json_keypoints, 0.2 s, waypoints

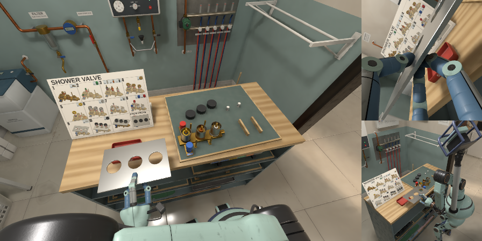R 247 286 139, 99 -10 -1, -1 -1 -100, 3, tips 0 -19 144, 5 -3 145, -4 -3 144. Base. Head -17 52. Camera 44 189 669, 59 -18 -78, -29 -96 0
{"arm": {"points": [127.7, 298.8, 140.3, 247.2, 286.5, 151.0, 247.0, 286.3, 127.6], "thumb": [0.0, -18.6, 144.2], "index": [4.5, -2.9, 144.6], "middle": [-4.3, -2.7, 144.5]}, "base": [0.0, 0.0, 0.000], "head": [-0.299, 0.901]}

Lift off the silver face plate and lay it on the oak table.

{"arm": {"points": [127.5, 298.0, 140.8, 246.9, 285.9, 169.2, 246.8, 285.4, 112.1], "thumb": [0.0, 7.6, 127.6], "index": [-31.4, -18.0, 108.8], "middle": [31.3, -17.9, 108.8]}, "base": [2.2, 14.5, 0.000], "head": [-0.298, 0.904]}
